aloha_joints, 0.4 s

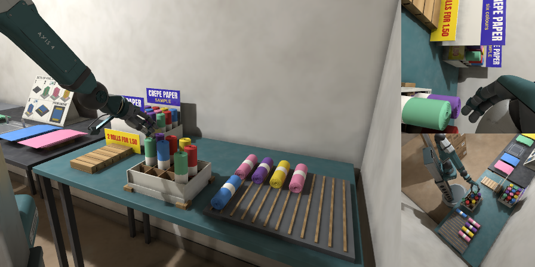R joints 59 2 138 -20 -55, 296 -431 168, -16 -69 -71, 95 -31 9, 43, tips 15 18 124, 22 76 126, 4 76 126. Torso joints 558. Base. Camera -492 -233 432, 86 -41 -32, -43 -90 0
[1.031, 0.041, 2.409, -0.344, -0.955, 0.45, 0.015, 0.018, 0.124, 0.022, 0.076, 0.126, 0.004, 0.076, 0.126, 0.558, 0.000, 0.000, 0.000]

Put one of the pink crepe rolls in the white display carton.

[1.130, 0.083, 2.331, -0.303, -0.727, 0.45, 0.015, 0.018, 0.124, 0.022, 0.076, 0.126, 0.004, 0.076, 0.126, 0.558, 0.000, 0.000, 0.000]
